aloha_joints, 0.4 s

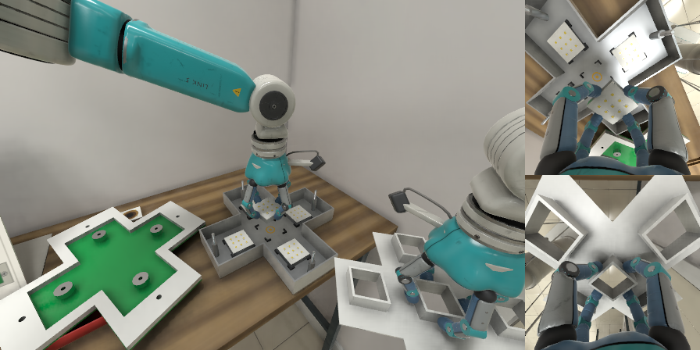R joints 73 36 -95 101 -106 66 -16, 392 -121 108, 0 1 -100, 16 -99 -1, 40, tips 0 -27 122, 28 0 122, 0 27 122, -26 0 122. L joints 70 34 -87 78 -100 69 -58, 489 151 106, 0 0 -100, -46 -89 -1, 44, tips 0 29 123, 29 0 122, 0 -29 122, -29 0 122. Torso joints 601. Base. Head 22 31. Camera 160 33 398, 79 31 -52, 37 -93 0
[1.222, 0.587, -1.512, 1.361, -1.749, 1.199, -1.005, 0.35, 0.000, 0.029, 0.123, 0.029, 0.000, 0.122, 0.000, -0.029, 0.122, -0.029, 0.000, 0.122, 1.271, 0.637, -1.652, 1.762, -1.854, 1.144, -0.283, 0.32, 0.000, -0.027, 0.122, 0.028, 0.000, 0.122, 0.000, 0.027, 0.122, -0.026, 0.000, 0.122, 0.601, 0.000, 0.000, 0.000, 0.376, 0.548]

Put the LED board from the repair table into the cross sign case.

[1.172, 0.443, -1.517, 1.030, -1.719, 1.124, -1.354, 0.23, 0.000, 0.014, 0.117, 0.007, 0.000, 0.114, 0.000, -0.007, 0.114, -0.007, 0.000, 0.114, 1.280, 0.614, -1.650, 1.753, -1.847, 1.151, -0.301, 0.20, 0.000, -0.012, 0.116, 0.005, -0.003, 0.112, 0.003, 0.006, 0.113, -0.006, -0.003, 0.113, 0.601, 0.000, 0.000, 0.000, 0.376, 0.548]
